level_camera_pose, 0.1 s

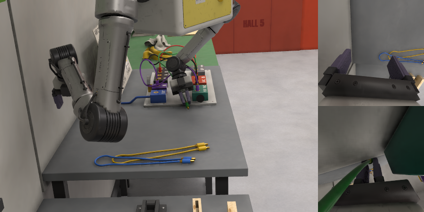R 78 636 1731, 19 74 -64, 98 -19 8, 14. L -314 477 1343, 2 97 24, 99 1 -14, 94. Base. Camera 665, -2 35 94, 100 6 0
R519659683519574436598481508014 L422619586502597524599501486094 B500500500

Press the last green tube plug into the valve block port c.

R520658683520574436598481508000
